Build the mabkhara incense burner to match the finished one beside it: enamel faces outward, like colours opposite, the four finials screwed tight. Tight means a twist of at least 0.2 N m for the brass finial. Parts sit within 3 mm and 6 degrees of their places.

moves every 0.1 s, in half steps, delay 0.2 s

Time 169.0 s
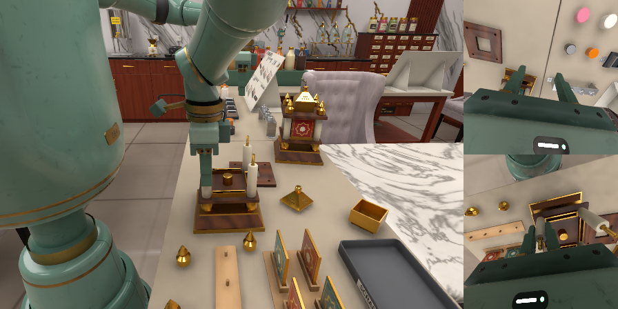C526 R489568358500600500493500600019e503481295 L509549464500600500500500600059e441487487

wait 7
R500500500500500500515
hold
hold
hold
hold
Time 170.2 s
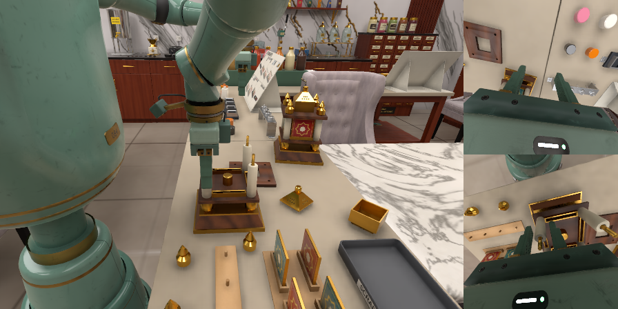C526 R489568358500600500493500600034e503481295 L509549464500600500500500600059e441487487

R498498499
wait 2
R500498500500500500503
R498488499
R498476499500500500492
R498458499
R498442499500500500488
R501430498
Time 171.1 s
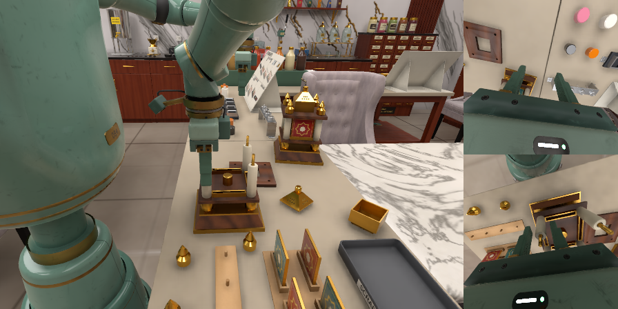C526 R489565358500600500493500600029e503477294 L509549464500600500500500600059e441487487

R503428492500502500500
R508448481500512500500
R516474472499524502500
R522492462499532502500
R525502459500534500500
